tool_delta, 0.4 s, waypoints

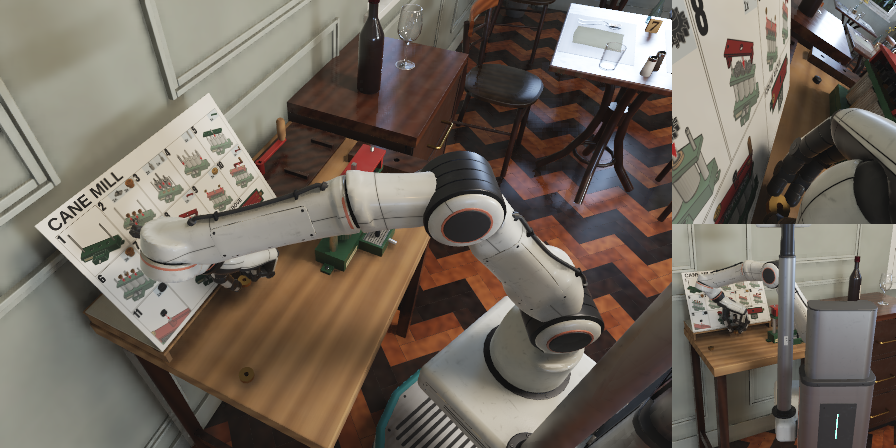R -191 756 558, -4 100 4, 56 -1 83, 17, tips 23 50 175, 34 87 177, 9 89 177, -14 61 80, -31 60 73. Camera 792, 0 73 69, 100 0 0

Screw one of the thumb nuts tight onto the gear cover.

R488525457502500454485t501522492i498490497m499487495r500500500l501500500
